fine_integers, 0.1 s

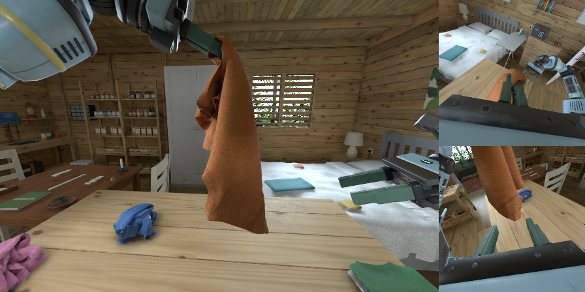R 525 -217 1193, 25 89 -38, 96 -27 0, 60. L 562 41 1448, 31 -86 -41, -94 -35 0, 5. Base. Head 5 12. Camera 217 8 1337, 97 9 -21, 9 -100 0
52499,-21683,119273,-17232,-13085,-11569,5950,56248,4064,144799,18203,-12645,11730,484,0,0,0,875,2109

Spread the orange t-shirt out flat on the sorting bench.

52506,-21663,119290,-17238,-13097,-11550,5950,56251,4091,144805,18197,-12637,11738,628,6,15,0,879,2113
